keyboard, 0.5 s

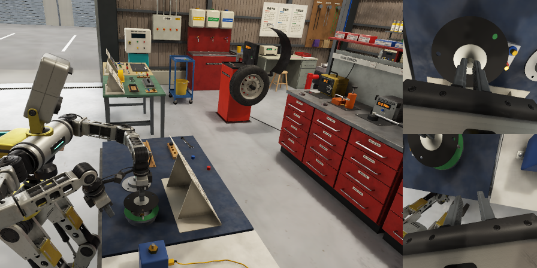R -296 709 845, 21 93 30, 61 11 -78, 29. L -209 772 1019, 0 100 0, -27 0 96, 13. Base. Camera 886, 3 41 91, 100 -6 0

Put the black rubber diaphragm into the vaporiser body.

L> d1 f8 x5
